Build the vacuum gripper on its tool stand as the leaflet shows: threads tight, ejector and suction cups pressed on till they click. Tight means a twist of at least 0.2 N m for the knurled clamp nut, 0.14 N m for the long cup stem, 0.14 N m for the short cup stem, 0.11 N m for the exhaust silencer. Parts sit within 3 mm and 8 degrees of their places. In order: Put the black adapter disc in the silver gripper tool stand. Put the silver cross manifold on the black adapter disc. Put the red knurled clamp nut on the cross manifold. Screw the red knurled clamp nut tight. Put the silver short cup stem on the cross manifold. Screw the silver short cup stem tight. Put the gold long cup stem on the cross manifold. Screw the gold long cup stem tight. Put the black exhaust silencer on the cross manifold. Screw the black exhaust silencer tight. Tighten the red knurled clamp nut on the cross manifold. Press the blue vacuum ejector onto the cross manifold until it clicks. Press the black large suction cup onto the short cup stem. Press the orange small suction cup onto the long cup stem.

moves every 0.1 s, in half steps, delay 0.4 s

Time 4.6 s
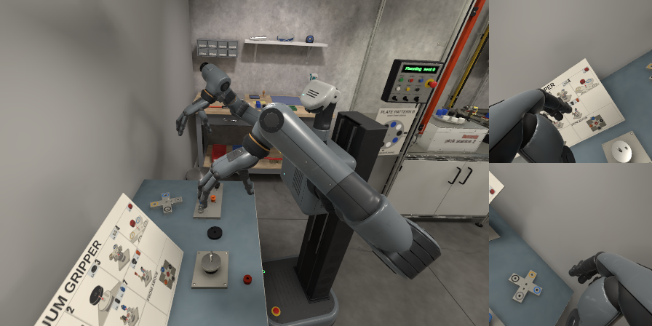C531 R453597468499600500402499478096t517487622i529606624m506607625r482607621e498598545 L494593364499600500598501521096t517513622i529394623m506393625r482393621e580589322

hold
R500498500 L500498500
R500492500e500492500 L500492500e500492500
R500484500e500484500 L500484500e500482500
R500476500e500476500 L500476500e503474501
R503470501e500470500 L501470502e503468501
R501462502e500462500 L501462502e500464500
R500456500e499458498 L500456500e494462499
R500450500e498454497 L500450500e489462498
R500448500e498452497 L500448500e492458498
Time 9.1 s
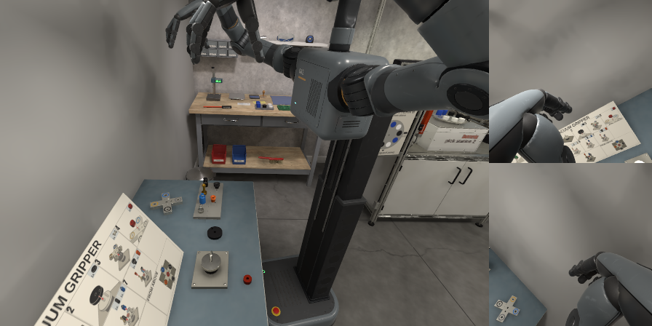C531 R453517468499600500402499478096t517487622i529606624m506607625r482607621e498518545 L494513364499600500598501521096t517513622i529394623m506393625r482393621e580509322

hold
hold
B498500500
B490500500
B477500500
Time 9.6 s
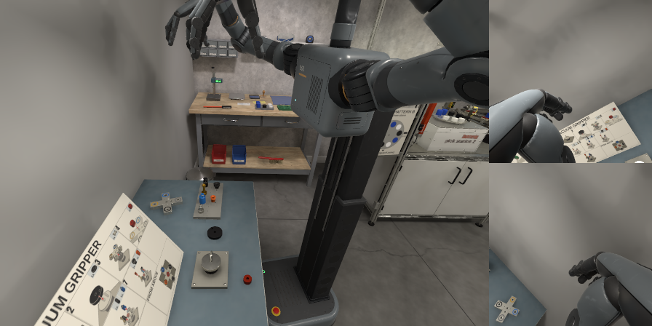C531 R453515468499600500402499478096t517487622i529606624m506607625r482607621e498516545 L494512364500600500598501521096t517513622i529394623m506393625r482393621e580507322

B463500499
B452500499
B444500499
B440500499
B441500499
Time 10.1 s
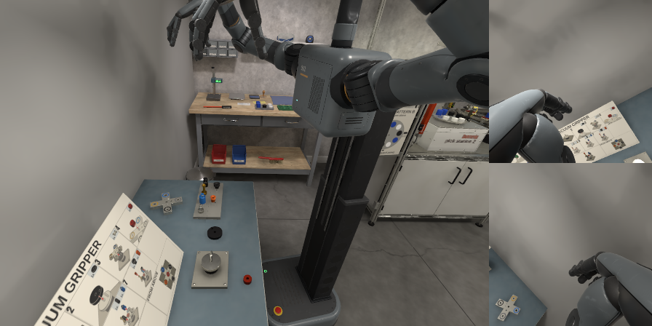C531 R455516469500600500402500478096t517487622i529606623m506607625r482607621e502516546 L496512365500600500598500521096t517513622i529394623m506393625r482393621e584507323

B446500499
B454500499
B464500499
B478500499
B493500502
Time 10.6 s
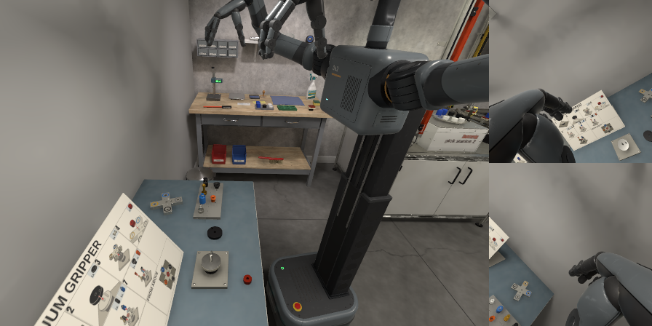C531 R488515476499600500402499478096t517487622i529606623m506607625r482607621e531516552 L528511372499600500598501521096t517513622i529394623m506393625r482393621e613507329

B507500510
B519500524
L486506493 B530501540
R489504491 B540502553
B548503563
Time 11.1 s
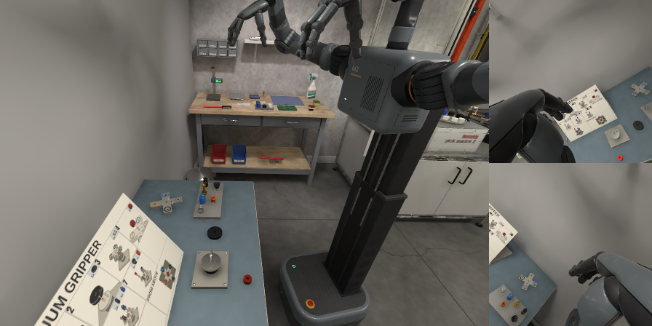C531 R504514480499600500402499478096t517487622i529606623m506607625r482607621e547516556 L544511376499600500598501521096t517513622i529394623m506393625r482393621e628507333

R499500488 B554503568
L500502493 B557504572
B557504573
B556504572
B552503564
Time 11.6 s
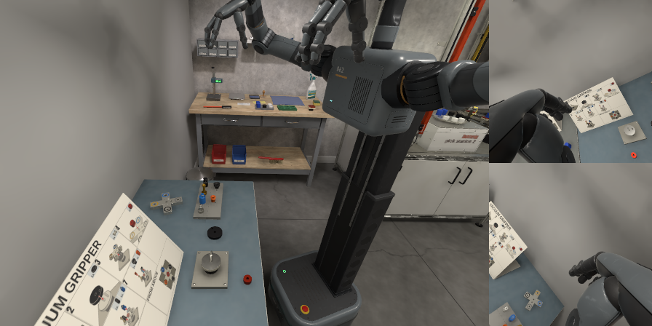C531 R484515455499600500407499464096t517487622i529606623m506607625r482607621e517516536 L540511358499600499593501536096t517513622i529394623m506393625r482393621e632507329

B546503556
B536502545
R507496507 B526501533
L507494510 B515501516
R505494516 L504494514
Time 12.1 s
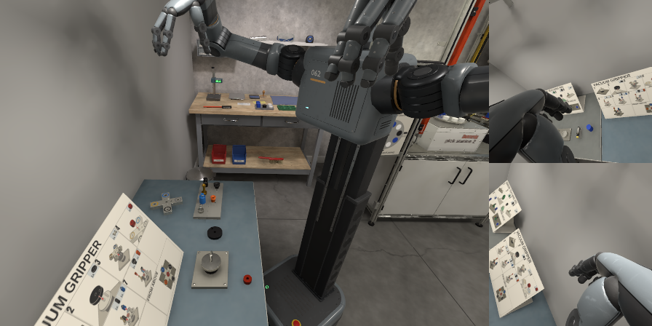C531 R462516404500600500420500440096t517487622i529606623m506607625r482607621e472516492 L542512325500600500581500559096t517513622i529394623m506393625r482393621e639507323

hold
hold
hold
hold
hold
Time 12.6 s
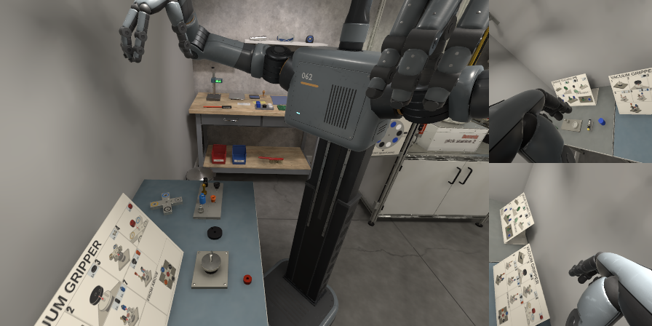C531 R457515382500600500427500432096t517487622i529606623m506607625r482607621e458516471 L545512312500600500574500567096t517513622i529394623m506393625r482393621e641507320

Rm500499500 B500500500
Rm500488501r501494501
Rm500457489r503467498
Ri500499500m500442465r505439475
Rm500455456r504445454
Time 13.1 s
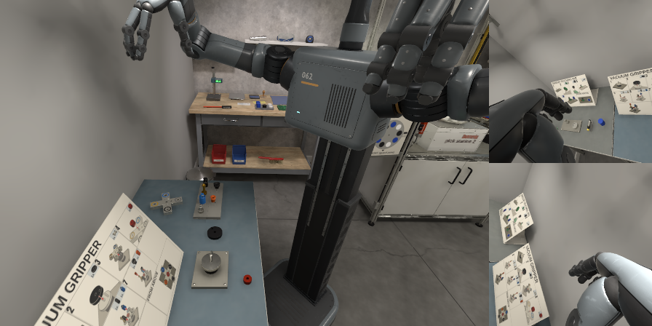C531 R458515383499600500426499432096t517487622i529606623m506607625r482607621e459516472 L545512313500600500574501567096t517513622i529394623m506393625r482393621e641507320

Rm500479465r502469451
Rr500491472
Rm500498493r500498491
Rm500499495r500500495
Rm500500497
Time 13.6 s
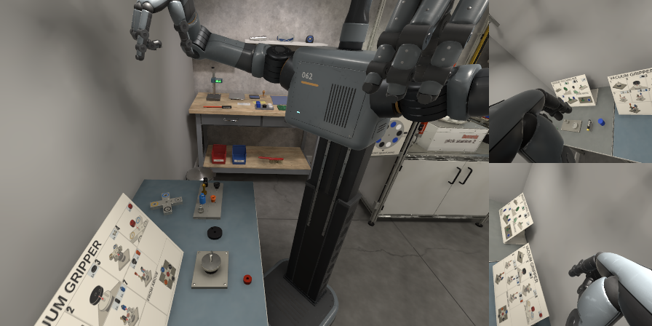C531 R458515384499600500426499432073t517487622i529605624m506549594r487548599e459516472 L545511314500600499574501567096t517513622i529394623m506393625r482393621e641507320

R504506499501498497500
R511518495500496493500
R518532488498494487500e500510507
R528544484498490479500e500514507
R538554485500488474500e499520506
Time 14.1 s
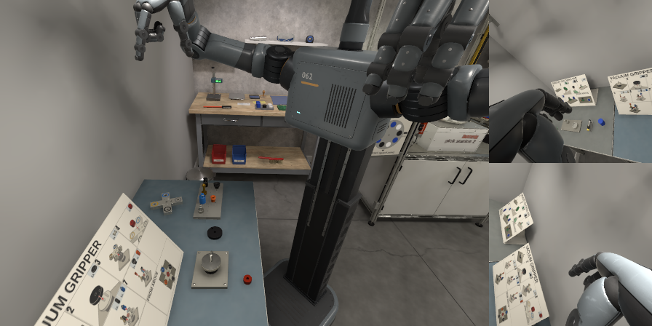C531 R458515384499600500426499432071t517487622i529605624m506544575r487540568e459516472 L545511314500600499574501567096t517513622i529394623m506393625r482393621e641507320

R549566484498488465500e499524510
R561570486497488456500e500532514
R573570488497490449500e501534516
R582566489496492440500e503534519
R589556489497498430500e504538521
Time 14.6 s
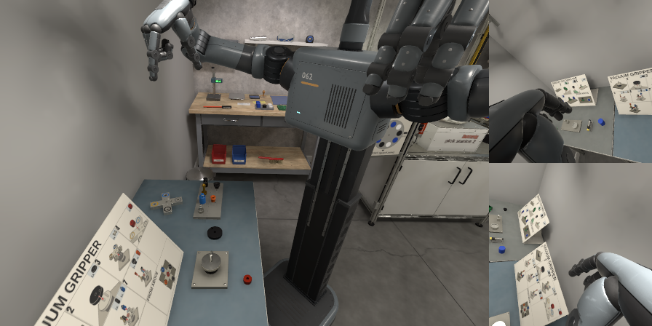C531 R465525381514599500432510427071t517487622i529605624m506544575r487540567e458520473 L545511313500600500574501567096t517513622i529394623m506393625r482393621e640507320

R589540489496506421500e507540524
R585520487497512416500e508540526
R576498484499522407500e510540527
R556478475504532401500e512538528
R528462467509540398500e511526524
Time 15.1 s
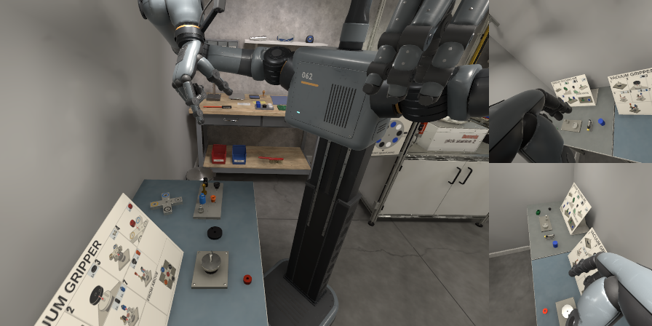C531 R486542377560580501450538422071t517487622i529605624m506544575r487540567e459529478 L545511313500600500574501567096t517513622i529394623m506393625r482393621e640507320

R497456459515546396500e512528526
R464458452522550392500e512524521
R431472447529554388500e512520521
R408496448538556386500e512518521
R390528453545558386500e513518523
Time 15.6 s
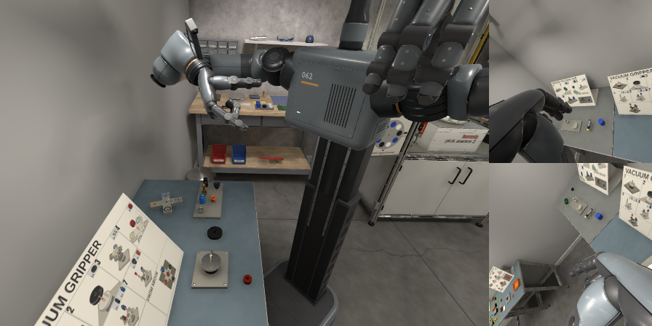C531 R505537370598508481481570431071t517487622i529605624m506544575r487540567e461538484 L545511314500600499574501567096t517513622i529394623m506393625r482393621e640507320

R379566462549558386500e512516518
R381604476555558387500e513518520
R395640493560556388500e513516520
R416668515562552390500e512512518
R441686534562550394500e512510518
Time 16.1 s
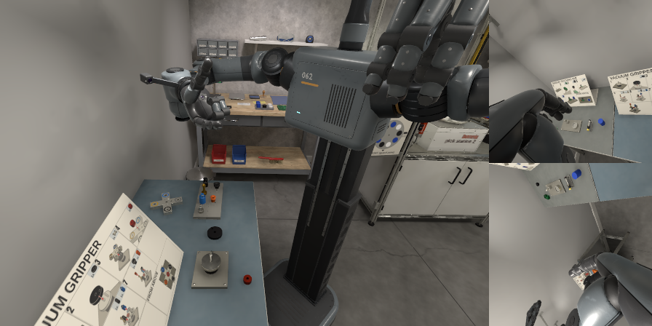C531 R484531355545442432533581452071t517487622i529605624m506544575r487540567e464543489 L545511313500600499574501567096t517513622i529394623m506393625r482393621e640507320

R470692553565548402500e511510517
R499688570565544409500e512512514
R523674583565540417500e509508511
R546654587565536424500e507504510
R561632592560530431500e506502508
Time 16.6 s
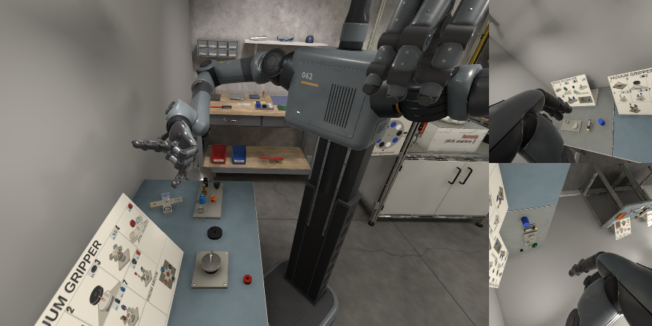C531 R455571355459490410580543458071t517487622i529605624m506544575r487540567e467547494 L545511314500600499574501567096t517513622i529394623m506393625r482393621e641507320

R568606589556524439500e504502507
R572584587553518446500e503502505
R572564580547514452500
R568546570540510459500
R561532560536508467500
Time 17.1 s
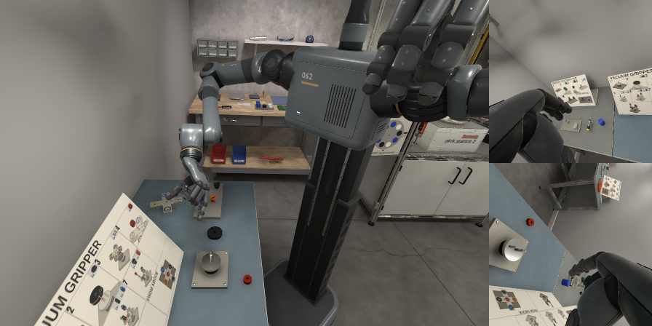C531 R462619378455571446581508443071t517487622i529605624m506544575r487540567e470549498 L545511314500600499574501567096t517513622i529394623m506393625r482393621e640507320

R552520550530504473500
R543512539523502477500
R529506526515502483500
R517504515509502489500
R507502507
